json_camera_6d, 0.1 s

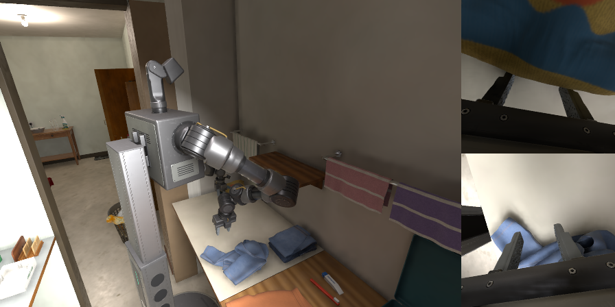R -39 399 1172, -9 81 57, 89 -19 41, 50. L -71 323 1702, 3 95 32, 53 26 -81, 71. Base. Camera 874, -5 -94 -33
{"right": {"position": [-0.039, 0.399, 1.172], "rotation": [-0.440, -0.550, 0.710, 0.893, -0.188, 0.408], "gripper": 0.050}, "left": {"position": [-0.071, 0.323, 1.702], "rotation": [0.847, -0.199, 0.493, 0.531, 0.258, -0.807], "gripper": 0.071}, "base": [0.000, 0.000, 0.000]}

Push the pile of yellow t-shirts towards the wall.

{"right": {"position": [-0.039, 0.399, 1.172], "rotation": [-0.440, -0.550, 0.710, 0.893, -0.188, 0.408], "gripper": 0.050}, "left": {"position": [-0.068, 0.322, 1.703], "rotation": [0.843, -0.200, 0.499, 0.537, 0.256, -0.804], "gripper": 0.071}, "base": [0.000, 0.000, 0.000]}
